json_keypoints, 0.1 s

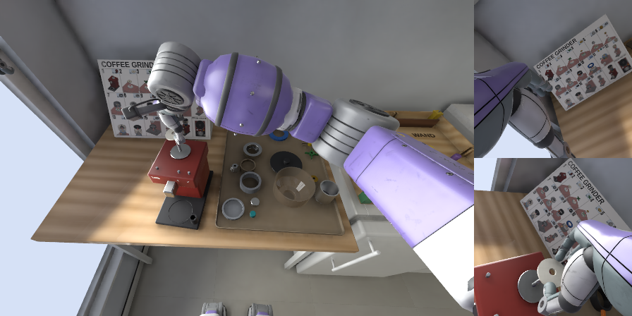R 425 172 242, 0 0 -100, 82 57 -1, 24, tips 17 20 107, 17 72 108, 6 45 63, -10 43 56. L 359 450 409, 8 0 -100, -100 0 -8, 96, tips 15 12 123, 21 -106 124, 4 -106 125, -13 -107 122. Base. Head 1 51. Camera 77 3 580, 63 1 -78, 2 -100 0
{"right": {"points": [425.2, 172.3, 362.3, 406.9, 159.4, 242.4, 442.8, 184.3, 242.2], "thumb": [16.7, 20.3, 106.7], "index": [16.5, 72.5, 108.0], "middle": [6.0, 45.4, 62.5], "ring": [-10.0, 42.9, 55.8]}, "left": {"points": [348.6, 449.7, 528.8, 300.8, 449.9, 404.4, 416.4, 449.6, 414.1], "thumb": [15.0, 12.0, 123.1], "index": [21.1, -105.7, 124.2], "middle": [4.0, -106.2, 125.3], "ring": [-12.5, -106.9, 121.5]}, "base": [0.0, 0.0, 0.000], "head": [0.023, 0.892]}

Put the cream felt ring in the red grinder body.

{"right": {"points": [426.2, 170.0, 357.0, 414.6, 162.6, 237.0, 438.1, 178.7, 237.1], "thumb": [16.7, 24.8, 105.0], "index": [17.0, 67.2, 106.2], "middle": [6.0, 45.1, 62.8], "ring": [-10.0, 42.1, 56.6]}, "left": {"points": [348.6, 449.0, 529.2, 300.7, 449.1, 404.9, 416.3, 448.9, 414.4]}, "base": [0.0, -0.1, 0.000]}
